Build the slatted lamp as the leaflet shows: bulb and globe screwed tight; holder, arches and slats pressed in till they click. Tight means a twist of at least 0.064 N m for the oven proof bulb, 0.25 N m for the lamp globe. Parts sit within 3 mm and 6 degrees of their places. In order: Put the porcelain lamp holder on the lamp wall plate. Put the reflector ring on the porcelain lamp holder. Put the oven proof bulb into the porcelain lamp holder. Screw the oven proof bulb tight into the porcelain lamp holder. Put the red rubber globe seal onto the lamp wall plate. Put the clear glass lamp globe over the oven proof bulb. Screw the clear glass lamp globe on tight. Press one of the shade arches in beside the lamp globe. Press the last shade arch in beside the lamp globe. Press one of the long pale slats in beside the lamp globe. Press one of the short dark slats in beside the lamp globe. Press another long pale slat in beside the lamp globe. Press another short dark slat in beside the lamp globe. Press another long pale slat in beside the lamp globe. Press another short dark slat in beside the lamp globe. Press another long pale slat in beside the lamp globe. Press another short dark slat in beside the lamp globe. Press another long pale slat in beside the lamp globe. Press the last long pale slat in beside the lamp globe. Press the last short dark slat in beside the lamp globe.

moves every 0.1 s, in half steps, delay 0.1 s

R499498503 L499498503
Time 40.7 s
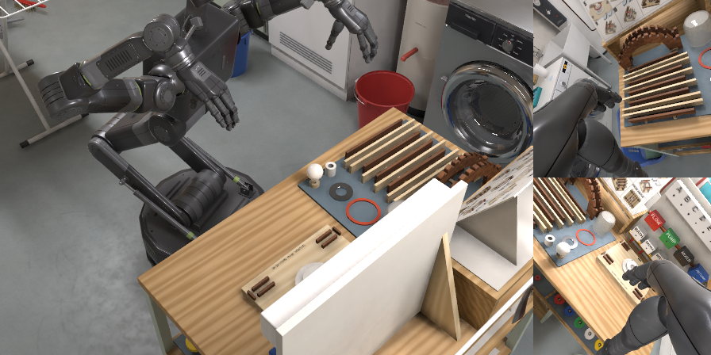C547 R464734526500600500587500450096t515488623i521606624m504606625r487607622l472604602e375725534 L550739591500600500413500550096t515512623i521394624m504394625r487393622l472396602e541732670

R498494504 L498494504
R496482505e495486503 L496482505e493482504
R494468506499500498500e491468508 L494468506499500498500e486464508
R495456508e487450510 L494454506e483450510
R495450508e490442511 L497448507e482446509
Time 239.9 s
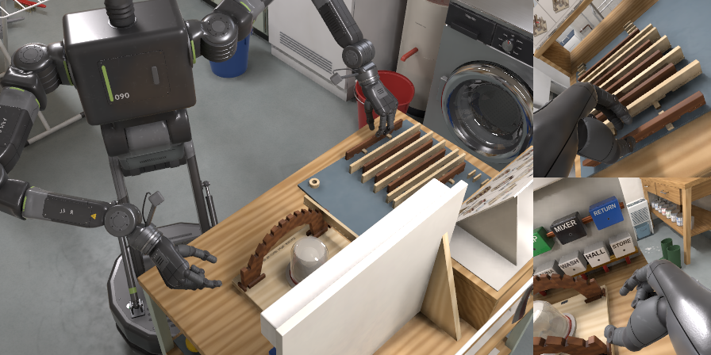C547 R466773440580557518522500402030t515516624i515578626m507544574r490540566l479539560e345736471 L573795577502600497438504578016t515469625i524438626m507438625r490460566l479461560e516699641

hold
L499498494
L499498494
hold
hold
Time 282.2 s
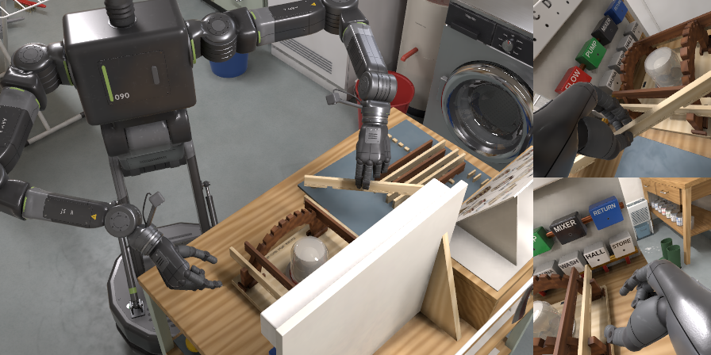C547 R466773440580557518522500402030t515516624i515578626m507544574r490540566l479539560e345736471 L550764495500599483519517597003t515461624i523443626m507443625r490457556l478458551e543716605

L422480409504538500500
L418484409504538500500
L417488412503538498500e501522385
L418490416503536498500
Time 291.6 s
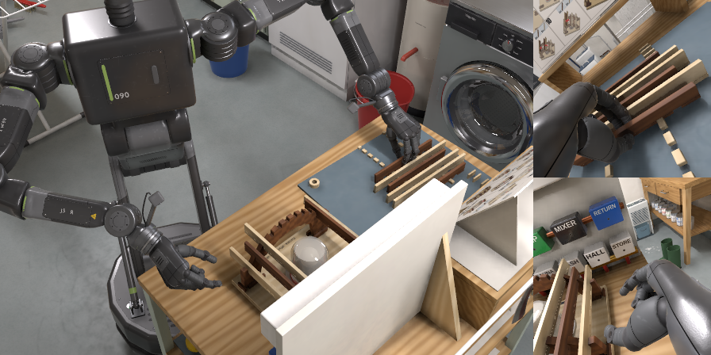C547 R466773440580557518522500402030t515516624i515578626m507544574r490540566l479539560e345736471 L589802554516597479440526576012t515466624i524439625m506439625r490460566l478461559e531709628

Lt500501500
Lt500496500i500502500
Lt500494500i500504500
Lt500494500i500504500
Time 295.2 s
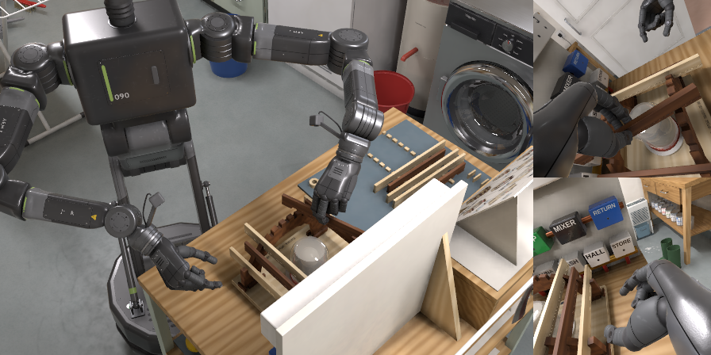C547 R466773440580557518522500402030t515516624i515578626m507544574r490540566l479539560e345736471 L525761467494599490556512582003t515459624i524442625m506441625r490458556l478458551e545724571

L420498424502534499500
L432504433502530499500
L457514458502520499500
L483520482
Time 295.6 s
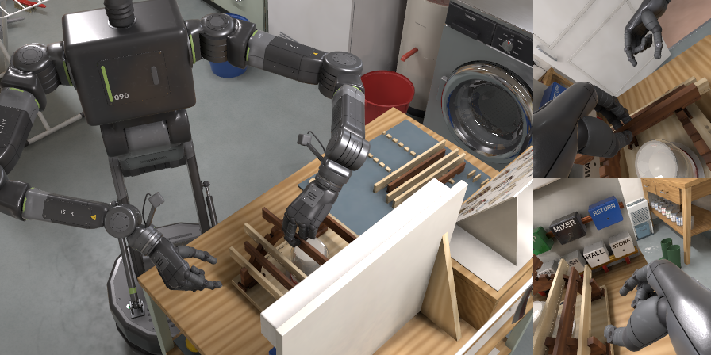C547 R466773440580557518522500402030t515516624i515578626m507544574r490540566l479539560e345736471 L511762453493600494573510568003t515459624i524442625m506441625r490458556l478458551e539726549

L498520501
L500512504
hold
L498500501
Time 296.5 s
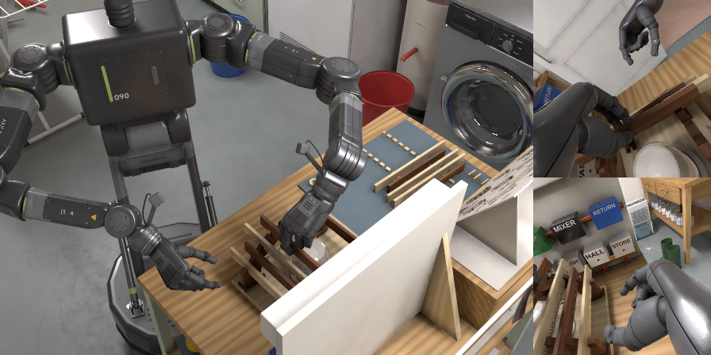C547 R466773440580557518522500402030t515516624i515578626m507544574r490540566l479539560e345736471 L510766452493600494574509567003t515459624i524442625m506441625r490458556l478458551e538728546

L496506505t501483493r500499500
L498508504499498498500
L497508502
L496508500
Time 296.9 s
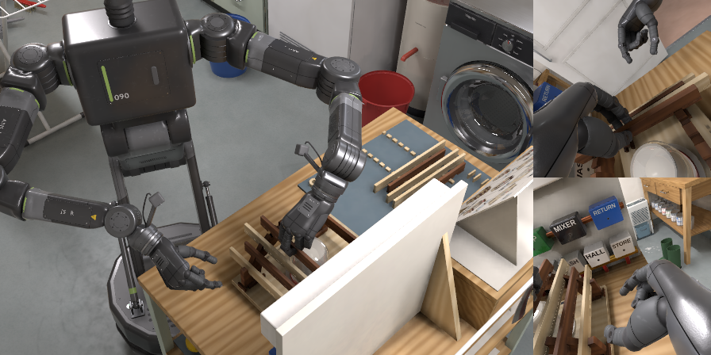C547 R466773440580557518522500402030t515516624i515578626m507544574r490540566l479539560e345736471 L510767452493600493573509568003t514459624i524442625m506441625r490457556l478458551e538728546

L496510500
L496510500
L498510501
L498508501
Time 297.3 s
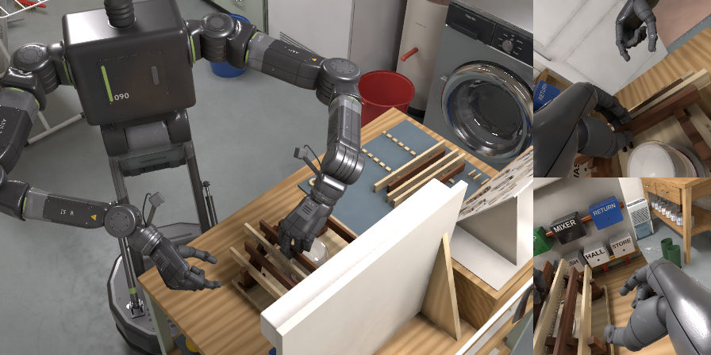C547 R466773440580557518522500402030t515516624i515578626m507544574r490540566l479539560e345736471 L510770452493600493573509568003t514459624i524442625m506441625r490457556l478458551e538729546

L498508501
L497508499
L498510501
hold
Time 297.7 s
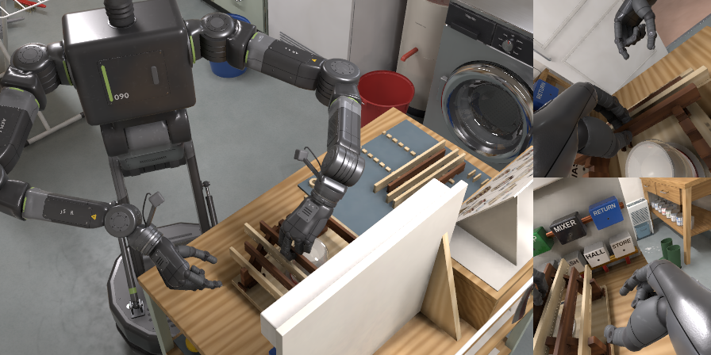C547 R466773440580557518522500402030t515516624i515578626m507544574r490540566l479539560e345736471 L510771452493600493573510568003t514459624i524442625m506441625r490457556l478458551e538730546

L497498499
hold
hold
hold
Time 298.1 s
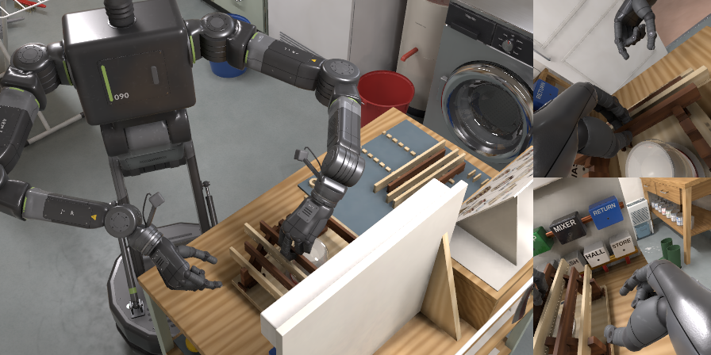C547 R466773440580557518522500402030t515516624i515578626m507544574r490540566l479539560e346736471 L510771452493600493573509568003t515460624i524442625m506441625r490457556l478458551e538730546

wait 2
L496498500t501489496i499506498m500505498
L496496500t500497499i500502499m500501499
L496494500t500501500i500499500m500499500
L498490504t500501500i500498500m500498500
L503468510500496500500t500501500i500498500m500498500
L514448520498492501500t500501500i500497500m500497500
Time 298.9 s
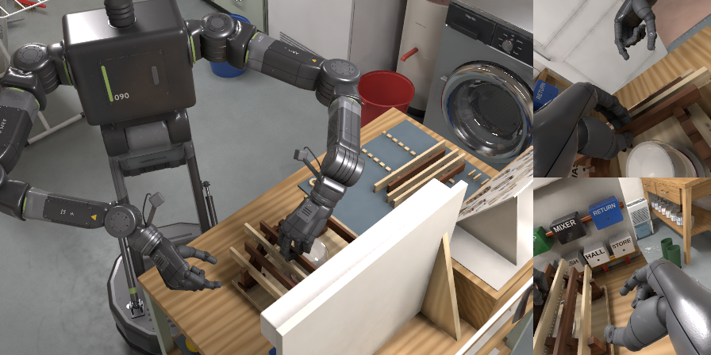C547 R466773440580557518522500402030t515516624i515578626m507544574r490540566l479539560e345736471 L510770452493600494573509568007t514462624i524441625m506440625r490457556l478458551e538730546

L543450542498480501500t500503500i500497500m500497500
L571470565496470500500t500505500i500498500r500501502l500501501
L588492580496462500500t501505500i500500501m500500501r500500504l501502505
L588504585496460500500i500501500r500501504l501501504
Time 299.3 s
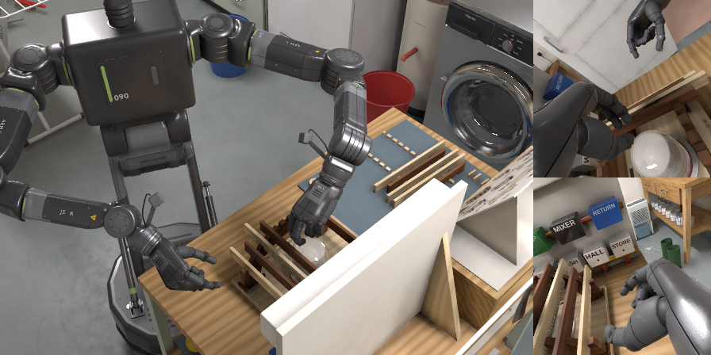C547 R466773440580557518522500402030t515516624i515578626m507544574r490540566l479539560e345736471 L517763458494599491564510576013t514465624i524437625m506436625r490457556l478459551e542727556

L581514589496460500500r500502506l501501503
L573518591496462500500t500501500r500502505l500501504
L567524593496462500500r500501504l500501504
L566528591496462500500
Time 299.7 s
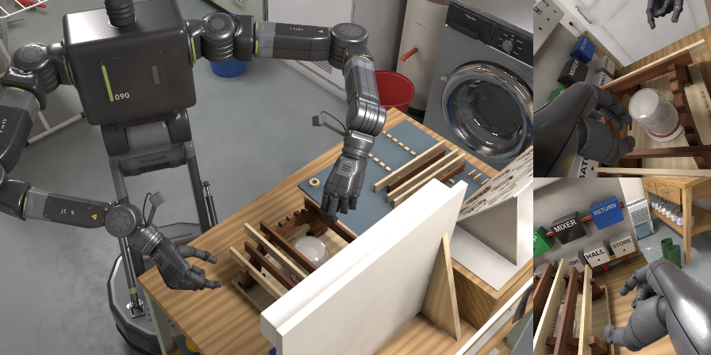C547 R466773440580557518522500402030t515516624i515578626m507544574r490540566l479539560e345736471 L535765476497599486542514590015t515468624i524438625m506437626r490459563l478461556e546724580

L568532590496460500500r500500502l501500502
L570530591496460500500
L571526592496460500500
L574524596496462500500e472464582
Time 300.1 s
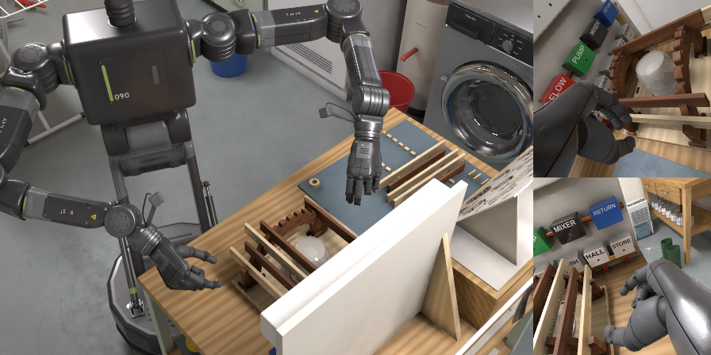C547 R466773440580557518522500402030t515516624i515578626m507544574r490540566l479539560e345736471 L548771493500599483517517597016t515468624i524438625m506437626r490460566l479461560e544717601

L570522593496462500500e470468571
L569520592496462500500e469472565
L565520589496462500500
L564522592496460500500
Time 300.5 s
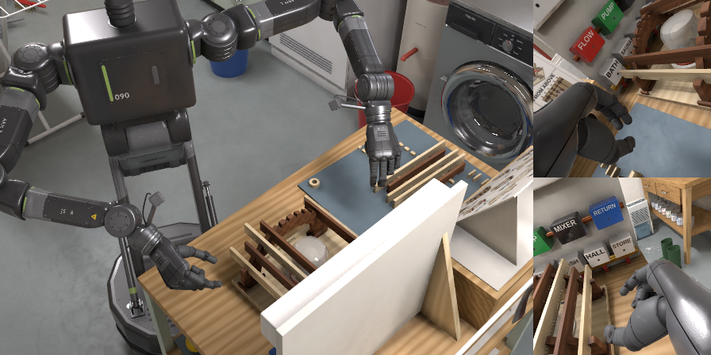C547 R466773440580557518522500402030t515516624i515578626m507544574r490540566l479539560e345736471 L563776511505598480491520597016t515469624i524438625m506437626r490460566l479461560e538710615

L566522591496460500500
L569520592496462500500
L573524591496462500500
L570528591497462499500
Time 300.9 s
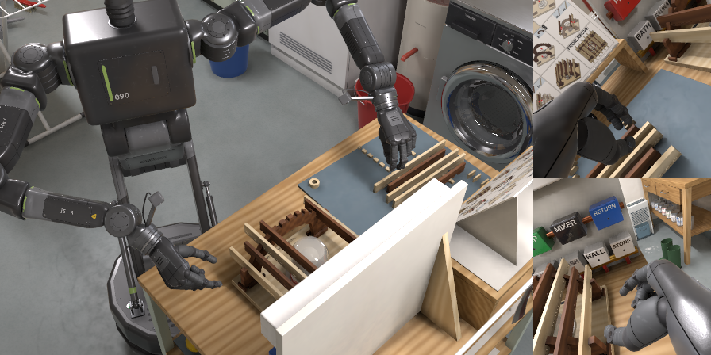C547 R466773440580557518522500402030t515516624i515578626m507544574r490540566l479539560e345736471 L577780529510597479465523591016t515469624i524438625m506437626r490460566l479461560e532705624

L567540586497464499500
L558550575497468499500
L539556549497478499500
L518552522500488500500
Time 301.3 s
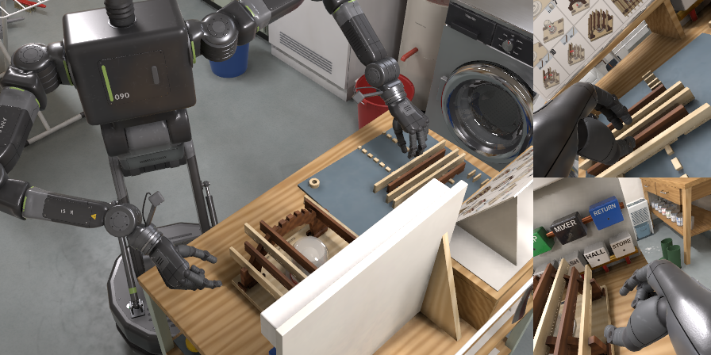C547 R466773440580557518522500402030t515516624i515578626m507544574r490540566l479539560e345736471 L591788546514597479444525579016t515469624i524438625m506437626r490460566l479461560e530705627

L503532505
hold
hold
L497496499
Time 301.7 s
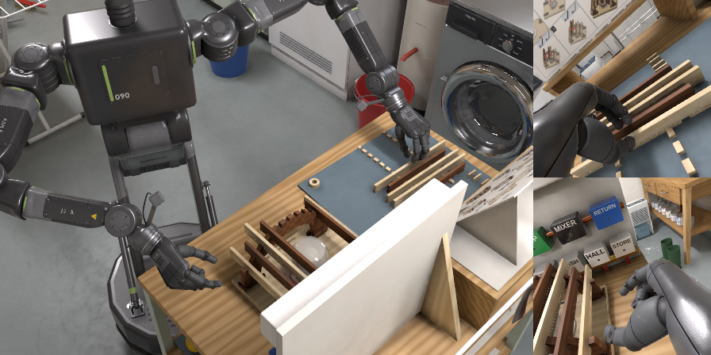C547 R466773440580557518522500402030t515516624i515578626m507544574r490540566l479539560e345736471 L593796549515597480440525576016t515469624i524438625m506437626r490460566l479461560e532707625

hold
hold
L499508498t500497499i500501500m500502499
L501516497t501493498i499503499m500504498r500500498l500499499
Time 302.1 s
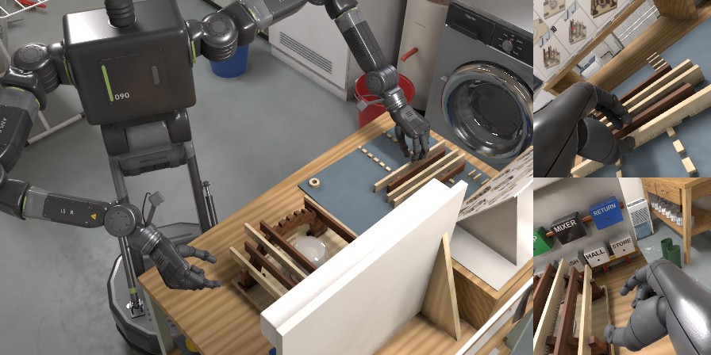C547 R466773440580557518522500402030t515516624i515578626m507544574r490540566l479539560e345736471 L593796550515597480440525576016t515469624i524438625m506437626r490460566l479461560e532707625

L499520498t500498500i500501500m500501500r500500499l500499500
L496520498t500495499i500502499m500502499r500500499l500500499
L494518501t501492498i500504499m500504499r500500497l500500497
L493516504t500503501i500499501m501500501r500500501l500500501
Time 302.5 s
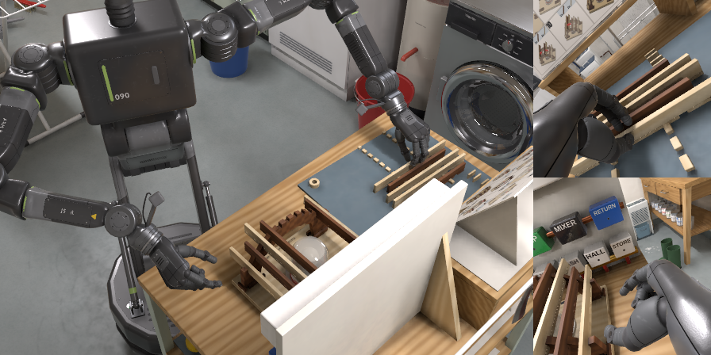C547 R466773440580557518522500402030t515516624i515578626m507544574r490540566l479539560e345736471 L594800549515597480440526576009t515464624i523440625m506440625r490459565l479461559e533710624

L495510503t499506502m501498501l500500501
Lt499507502i500498501
Lt500503501
Lm500499501
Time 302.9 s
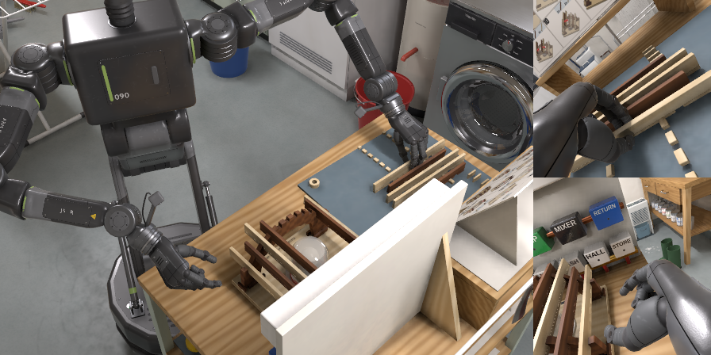C547 R466773440580557518522500402030t515516624i515578626m507544574r490540566l479539560e345736471 L593802550516597479440526576013t515467625i524439626m507440625r490460566l478461559e533712624

Lt500499500
Lt500492499i500506499
Lm500499500
Li500504500
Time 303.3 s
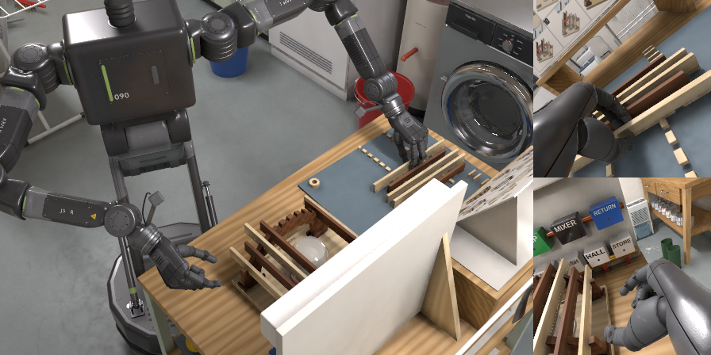C547 R466773440580557518522500402030t515516624i515578626m507544574r490540566l479539560e345736471 L593802550516597479440526576011t515466625i524440626m507439625r490460566l478461559e533712624

Lt500496500i500500499
Lt501495498i499504498m500502499r500500499
Lt501489495i498508497m499506498r500500497l501500498
Lt502484493i498512496m499508497
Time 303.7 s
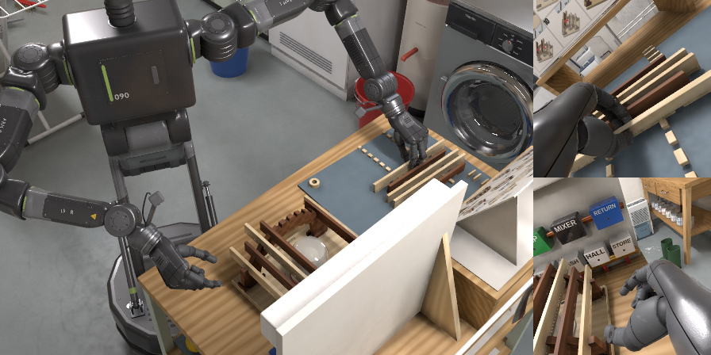C547 R466773440580557518522500402030t515516624i515578626m507544574r490540566l479539560e345736471 L593802550516597479440526576006t515461624i524441625m507440625r490460566l478461559e533712624

Lr500500497l501499497
Li498510497r500500497
L497500499t502484494l501500498
L497484499r500500497l500500498
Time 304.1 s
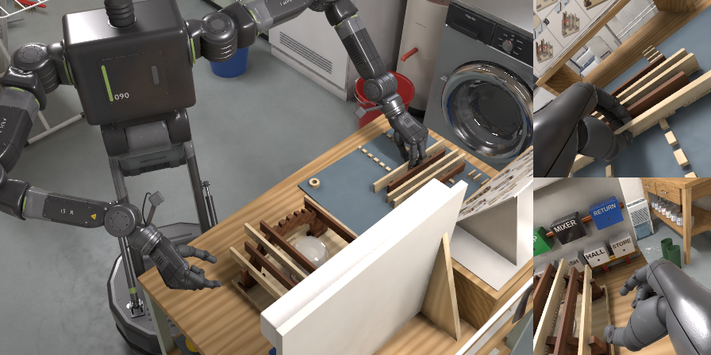C547 R466773440580557518522500402030t515516624i515578626m507544574r490540566l479539560e345736471 L593802550516597479440526576003t515460624i524443625m506442624r490460562l479460556e533712624

L496456500l500500498
L487428489500506500500
L472416468502518499500r500499497l500499498
L461422446503530498500
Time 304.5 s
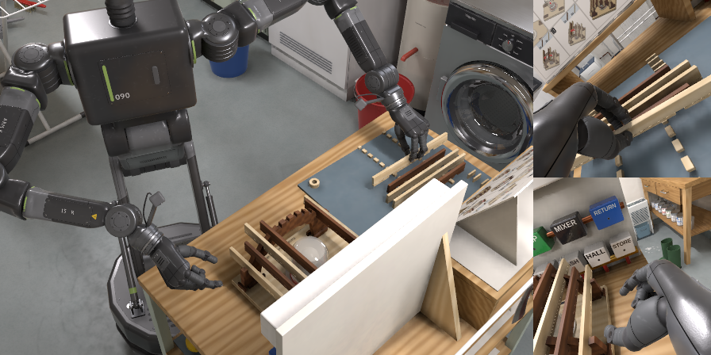C547 R466773440580557518522500402030t515516624i515578626m507544574r490540566l479539560e345736471 L592793549515597479442526577003t515460624i524443626m506442624r490460559l479460554e531708626

L453438433504538500500
L450452425505542501500r500499499l500499498
L447458420505542501500
L448460417504542500500
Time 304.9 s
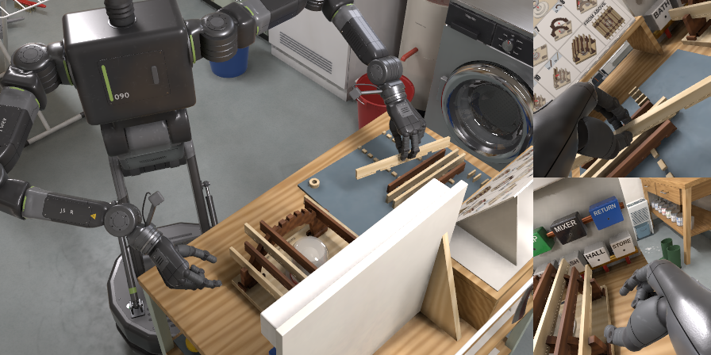C547 R466773440580557518522500402030t515516624i515578626m507544574r490540566l479539560e345736471 L583782536510597480463523590003t515460624i524443626m506442624r490458557l478458551e530713630

L448460417504542500500r499499499
L448458417504542500500
L447458420504542500500
L449460423504542500500
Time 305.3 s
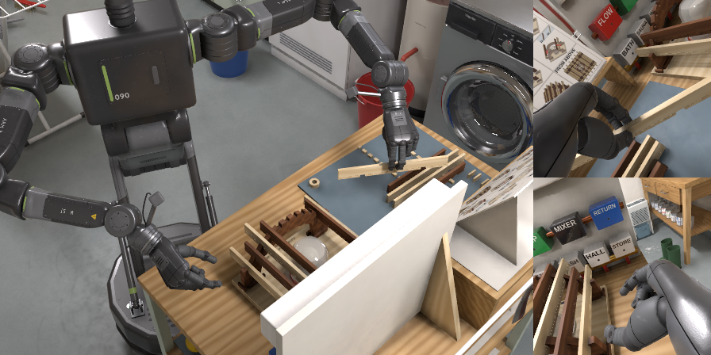C547 R466773440580557518522500402030t515516624i515578626m507544574r490540566l479539560e345736471 L573774520505598481491520598003t515460624i524443626m506442624r490457556l478458550e535716622

L449460423504542500500
L447464422504542500500
L444466422504540500500
L441470424504540500500
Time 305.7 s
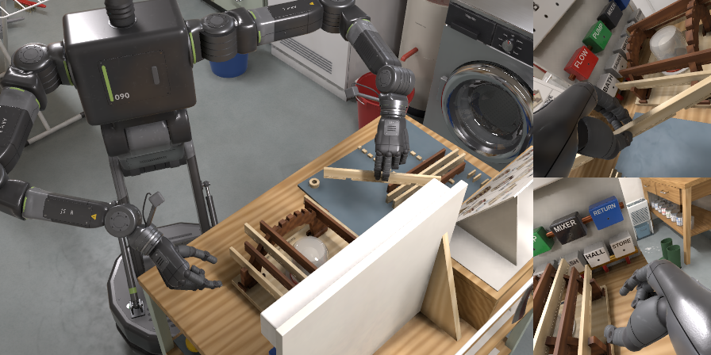C547 R466773440580557518522500402030t515516624i515578626m507544574r490540566l479539560e345736471 L563767505500599483519517597003t515460624i524443626m506442624r489457556l478458550e541718610

L439474425504542500500
L435480427504542500500
L435486427504542500500
L435492430504540500500
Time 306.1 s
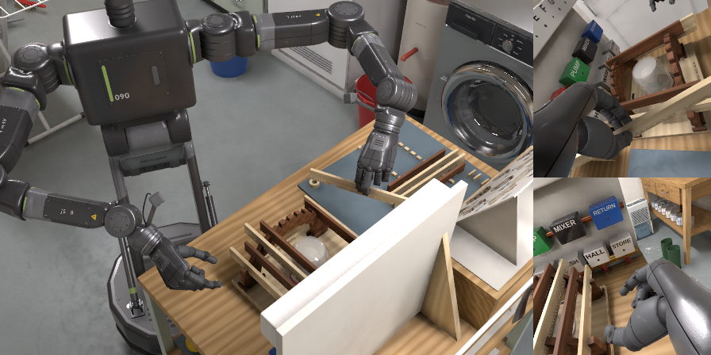C547 R466773440580557518522500402030t515516624i515578626m507544574r490540566l479539560e345736471 L551763490496599487545513588003t515460624i524443626m506442624r489457556l478458550e545719593

L434496428504540500500e503494400
L433502431504540500500e496494400
L437510433504538500500e489502404
L449522449503528498500
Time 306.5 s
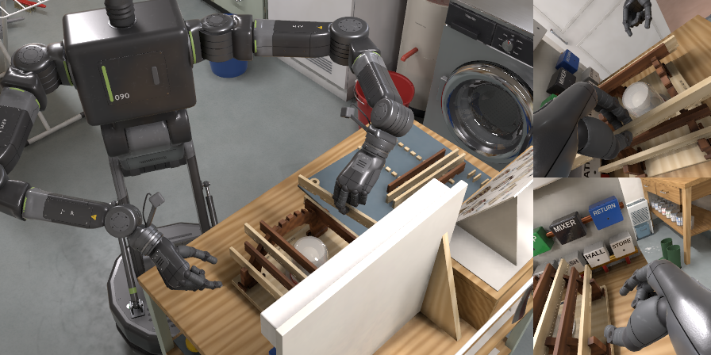C547 R466773440580557518522500402030t515516624i515578626m507544574r490540566l479539560e345736471 L538764476493599492568511573003t515460624i524443626m506442624r489457556l478458550e546718574

L472526472502514499500
L489522493
L497516502t502484494i498510496m500505498
L495506503
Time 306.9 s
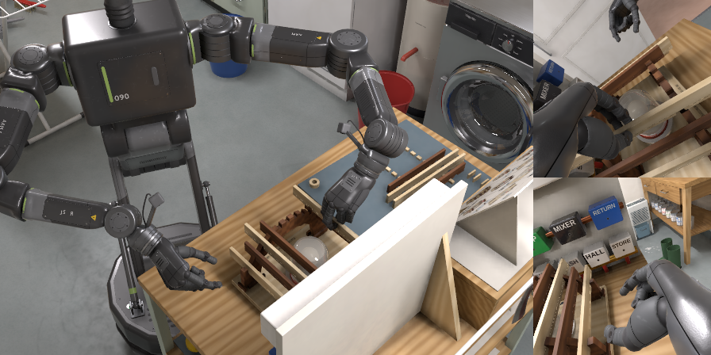C547 R466773440580557518522500402030t515516624i515578626m507544574r490540566l479539560e345736471 L533769470493600494574509566003t515460624i524443626m506442624r489457556l478458550e544720563

L497502502
hold
hold
hold
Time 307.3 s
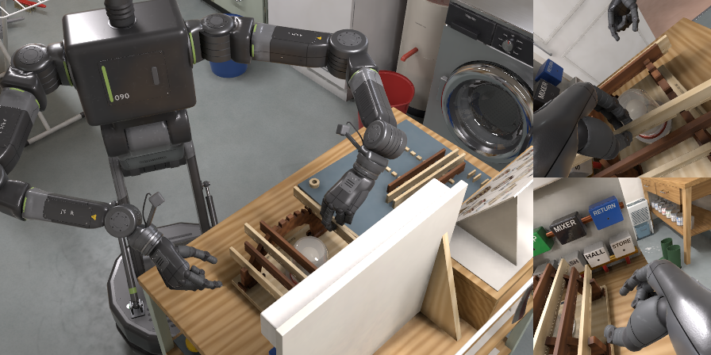C547 R466773440580557518522500402030t515516624i515578626m507544574r490540566l479539560e345736471 L533770470493600494574509566003t514460624i523443625m506442624r489457556l478458550e544721563

hold
L496500505499494503500
L493504504501490506500
L493506504501490506500
L494508501
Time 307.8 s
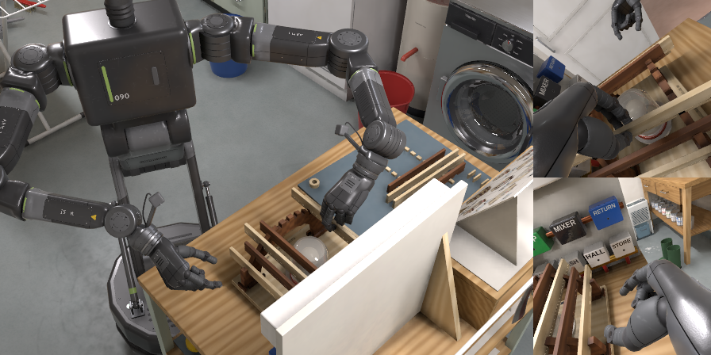C547 R466773440580557518522500402030t515516624i515578626m507544574r490540566l479539560e345736471 L533770471490599494571511570003t514460624i523443625m506442624r489457556l478458550e545721565

L497508502500498500500
L497508502
L497510502
L497512502
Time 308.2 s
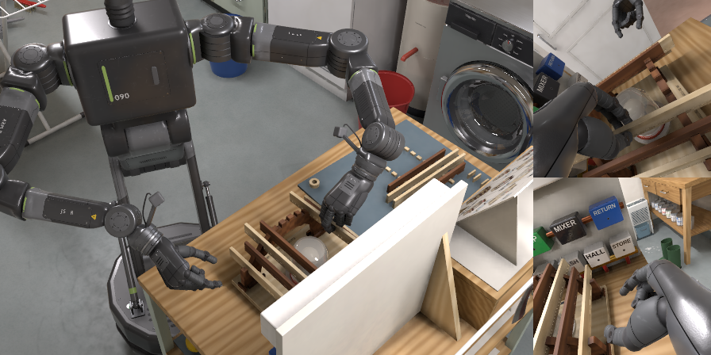C547 R466773440580557518522500402030t515516624i515578626m507544574r490540566l479539560e345736471 L532772471490599494570511571003t514460624i523443625m506442624r489457556l478458550e545722565

L498510501
L499510503
L498512501
L498510504
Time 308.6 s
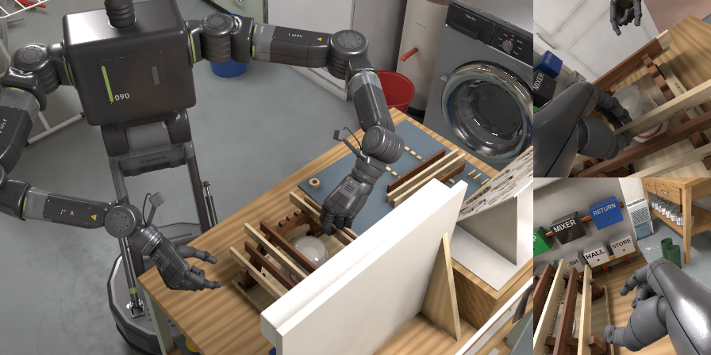C547 R466773440580557518522500402030t515516624i515578626m507544574r490540566l479539560e345736471 L533775471490599494570511571003t514460624i523443625m506441624r489457556l478458550e545723565

L498510504
L498496501
hold
hold
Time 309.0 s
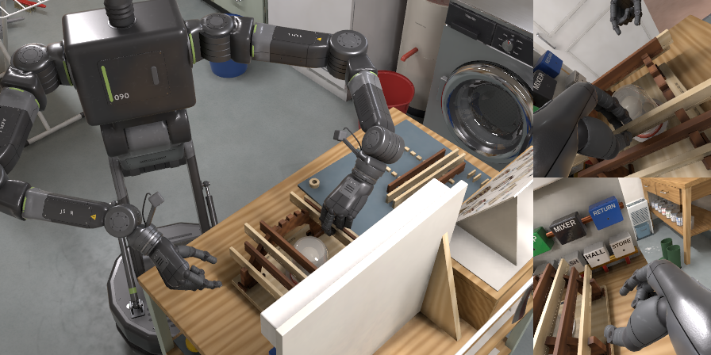C547 R466773440580557518522500402030t515516624i515578626m507544574r490540566l479539560e345736471 L533775471490599494570511571003t514460624i523443625m506441625r489457556l478458550e545723565

L497498502
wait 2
L497496502t502490497i499506498m500504499
Lt500498500i500502500m500501500
L496494505t500501500i500499500m500499500
L496490505t500501500i500499500m500498500
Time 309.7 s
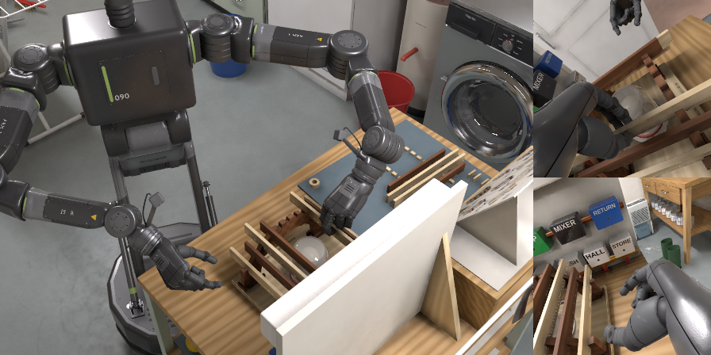C547 R466773440580557518522500402030t515516624i515578626m507544574r490540566l479539560e345736471 L533774471490599494570511571005t514461624i524442626m506441625r489457556l478458550e545723565

L504472511500494500500t500502499i500498499m500498499
L516456523499488498500t500502500i500498500m500498500
L537464546497476499500t500503500i499498500m500498500
L552488564496466500500t501504500r500501502l500501501
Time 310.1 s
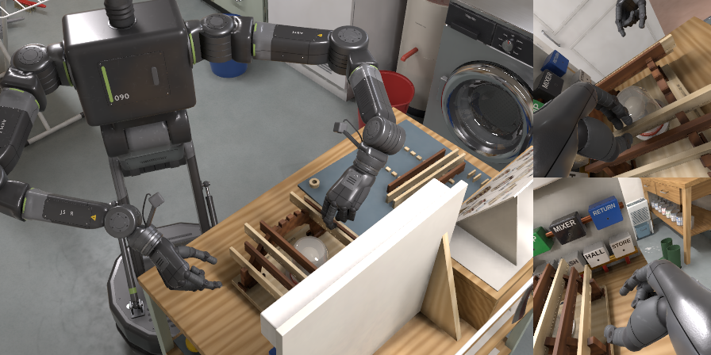C547 R466773440580557518522500402030t515516624i515578626m507544574r490540566l479539560e345736471 L535769474491599493566511574010t514463624i524439626m506438625r489457556l478458550e545721568

L564508576496460500500t501504500i500499500m499500500r500501504l500501503
L567514577495460499500m500501500l501502506
L563516574495460499500r500501506l501501504
L560516574496460500500t500501501
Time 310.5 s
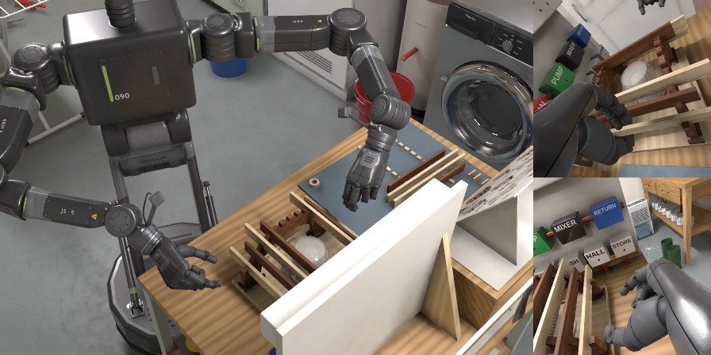C547 R466773440580557518522500402030t515516624i515578626m507544574r490540566l479539560e345736471 L548771488494599488545514588015t514467624i523438626m506438625r490459560l478460555e546720587

L555516572496460500500r500499503l500500502
L556516571496458500500r500500502
L555514569495458499500r500500502l500500502
L555516569496460498500t501500500e479492566
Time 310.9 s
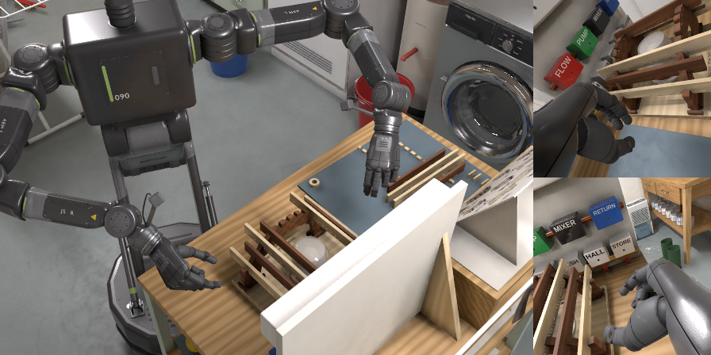C547 R466773440580557518522500402030t515516624i515578626m507544574r490540566l479539560e345736471 L560774502497599483518517597016t514468625i523438626m506438625r490459564l478460557e543718603

L557516573496460498500l501500501
L557514573496460500500r500501501
L560514574496458500500
L559514572495458499500l500501501
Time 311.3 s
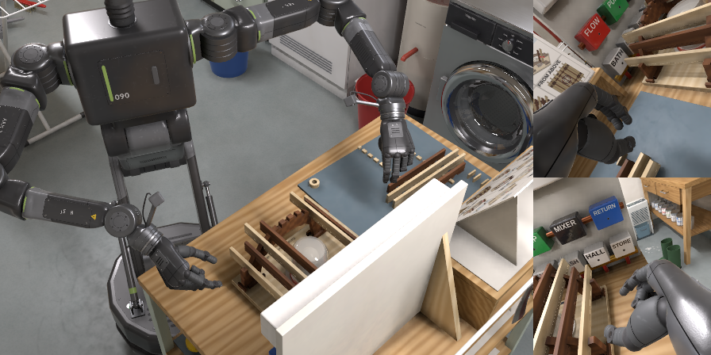C547 R466773440580557518522500402030t515516624i515578626m507544574r490540566l479539560e345736471 L572778516503598480491520598015t515468625i523438626m506438625r490460566l479460558e538716616

L559518572496458498500
L558518570496460498500
L560522569497460499500
L562526568496460500500
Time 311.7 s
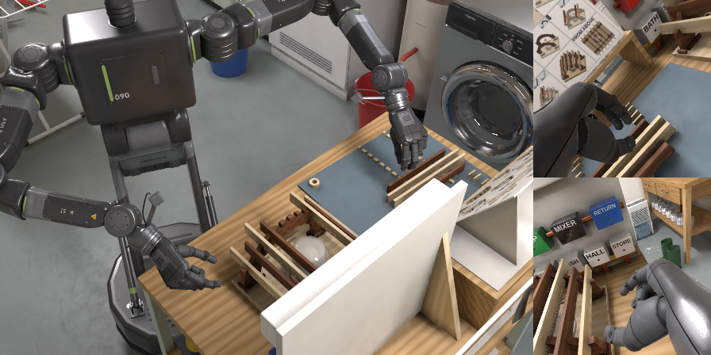C547 R466773440580557518522500402030t515516624i515578626m507544574r490540566l479539560e345736471 L584782530509597479465523591015t515468625i523438626m506438625r490460566l478461559e534713623

L561536571495460499500
L556544567496462498500
L538554547499474498500
L516554523500488500500
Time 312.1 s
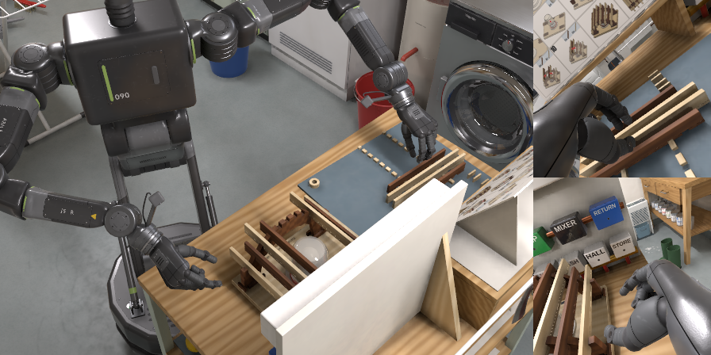C547 R466773440580557518522500402030t515516624i515578626m507544574r490540566l479539560e345736471 L596789543515597479443526578015t515468625i523438626m506438625r490460566l478461559e533709624

L503536505499496498500
hold
hold
L497496499
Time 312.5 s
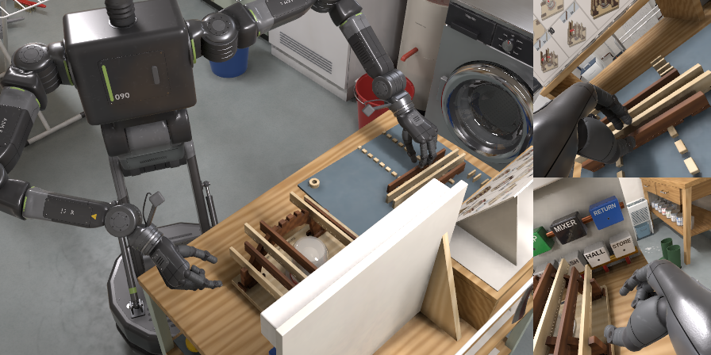C547 R466773440580557518522500402030t515516624i515578626m507544574r490540566l479539560e345736471 L598796545516596479440526576015t515468625i523438626m506438625r490460566l478461559e534711622

hold
hold
L495506499501500502500t500499500i500501500m500501501
L495514499
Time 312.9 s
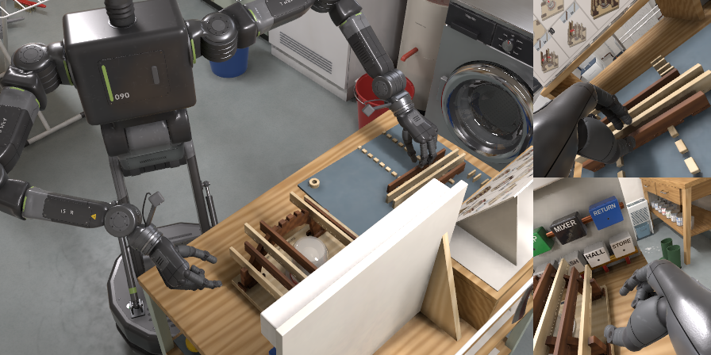C547 R466773440580557518522500402030t515516624i515578626m507544574r490540566l479539560e345736471 L598796545516596479440526576015t515468625i523438626m506438625r490460566l478461559e534711622

L495518499m500501500
L495516499
L493516500
L492516502
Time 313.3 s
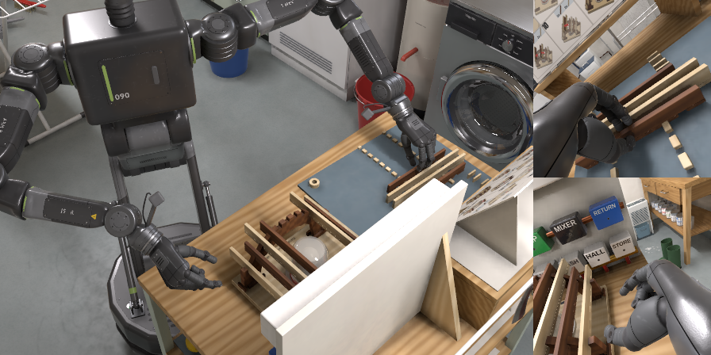C547 R466773440580557518522500402030t515516624i515578626m507544574r490540566l479539560e345736471 L597800545515597480440525576014t515467625i523439626m506439625r490460566l478461559e535713622

hold
hold
hold
hold
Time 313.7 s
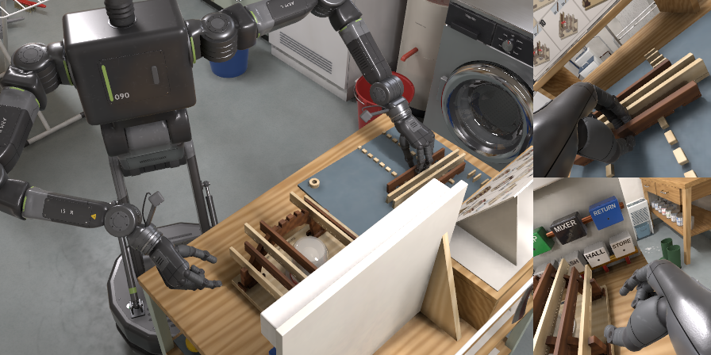C547 R466773440580557518522500402030t515516624i515578626m507544574r490540566l479539560e345736471 L596802545515597479440526576014t515467625i523439626m506439625r490460566l478461559e535714621

hold
Lt500496500i500504500m500503500
Lt500494500i500506500m500505500
Lt500494500i500502500m499500500
Lt500494500m500499500
L496500500t500494500i500500499
